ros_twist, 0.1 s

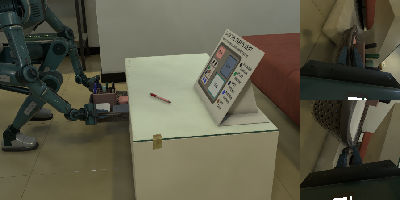R 443 -160 186, 79 53 -29, 0 49 87, 18. L 440 184 186, 80 -52 -29, 0 -48 88, 18. Base. Camera 552 -1929 988, 7 92 -38, 100 -9 -4

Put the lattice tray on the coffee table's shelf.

right_twist: {linear: {x: 0.000, y: 0.000, z: 0.000}, angular: {x: 0.00, y: 0.00, z: 0.00}}
right_gripper: {position: 0.000}
left_twist: {linear: {x: 0.000, y: 0.000, z: 0.000}, angular: {x: 0.00, y: 0.00, z: 0.00}}
left_gripper: {position: 0.000}
cmd_vel: {linear: {x: 0.283, y: 0.005}, angular: {z: 0.00}}
